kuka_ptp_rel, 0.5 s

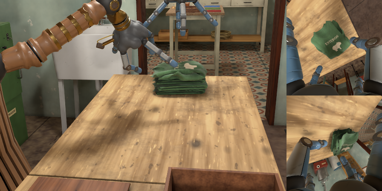R joints -3 -1 -25 119 15 -84 -19, 555 96 173, 36 49 -80, 52 61 60, 69, tips 0 -45 179, 146 0 157, 0 45 179, -144 0 160. L joints 52 80 -100 96 79 -82 -41, 700 301 253, 0 0 -100, -5 100 0, 139, tips 0 79 179, 146 0 157, 0 -80 179, -143 0 160. Torso joints 513. Camera 611 -1205 500, -5 94 -34, 100 4 -3

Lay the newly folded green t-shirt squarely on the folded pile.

END
